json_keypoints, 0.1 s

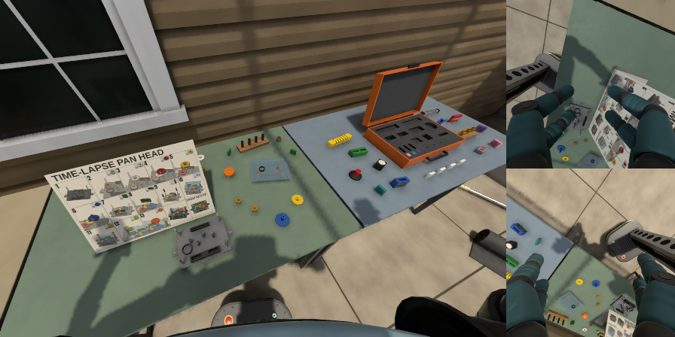R 231 -469 437, 0 0 -100, -82 58 0, 112, tips 19 -66 131, 19 66 131, -19 66 131, -19 -66 131. L 235 471 372, 0 0 -100, 82 57 0, 40, tips 19 28 131, 19 -28 131, -19 -28 131, -19 27 131. Base. Head -5 50. Camera 127 -6 674, 64 -6 -77, -9 -100 0
{"right": {"points": [231.1, -469.0, 557.4, 284.9, -506.6, 437.3, 177.5, -430.4, 437.6], "thumb": [18.6, -65.9, 131.1], "index": [18.6, 65.8, 131.2], "middle": [-18.6, 65.8, 131.2], "ring": [-18.6, -65.8, 131.2]}, "left": {"points": [234.3, 471.5, 492.0, 259.4, 488.6, 372.1, 210.3, 454.2, 371.9], "thumb": [18.6, 28.1, 131.2], "index": [18.6, -28.1, 131.2], "middle": [-18.6, -28.1, 131.3], "ring": [-18.6, 27.4, 131.2]}, "base": [0.0, 0.0, 0.000], "head": [-0.086, 0.872]}

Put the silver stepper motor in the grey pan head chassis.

{"right": {"points": [230.7, -468.2, 557.8, 284.5, -505.9, 437.8, 177.1, -429.7, 437.9], "thumb": [18.6, -65.8, 131.2], "index": [18.6, 65.7, 131.2], "middle": [-18.6, 65.7, 131.2], "ring": [-18.6, -65.7, 131.2]}, "left": {"points": [233.9, 472.2, 491.8, 259.2, 489.4, 371.9, 209.7, 454.8, 371.7], "thumb": [18.6, 27.8, 131.2], "index": [18.6, -28.5, 131.3], "middle": [-18.6, -28.5, 131.3], "ring": [-18.6, 28.6, 131.3]}, "base": [1.1, -2.4, 0.016]}
